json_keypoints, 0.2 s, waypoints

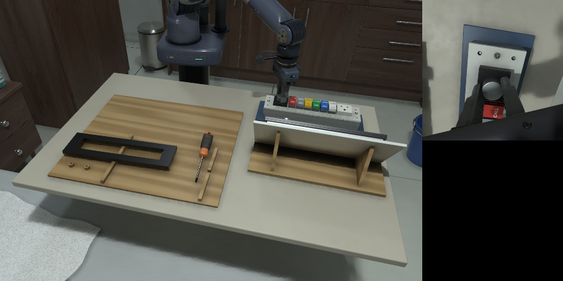R 489 427 79, 1 1 -100, -95 -32 -2, 27. Base. Camera 1504 320 715, -76 -10 -64, -14 99 0
{"arm": {"points": [487.1, 426.2, 198.8, 510.7, 434.9, 79.2, 466.6, 419.9, 78.5]}, "base": [0.0, 0.0, 0.000]}

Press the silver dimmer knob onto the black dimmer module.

{"arm": {"points": [487.4, 426.3, 195.0, 498.3, 430.4, 75.2, 478.9, 423.8, 74.9]}, "base": [0.2, 0.1, 0.000]}
